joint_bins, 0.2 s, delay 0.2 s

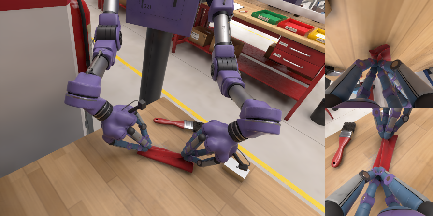R joints 52 -14 42 75 -116 87, 701 99 940, -14 69 -71, 79 -36 -50, 1, tips 0 -11 183, 9 -2 183, 3 10 183, -7 0 183. L joints 47 13 59 100 -142 -100, 701 252 946, -5 -55 -83, 93 28 -24, 2, tips 0 10 180, 13 -3 180, 2 -12 182, -7 -1 182. Camera 1151 152 1506, -76 -3 -65, -18 97 16

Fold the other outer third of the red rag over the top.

127 128 130 128 127 129 0 128 128 128 128 128 128 128 128 128 128 128 128 117 129 148 121 137 115 0 128 128 128 128 128 128 128 128 128 128 128 128
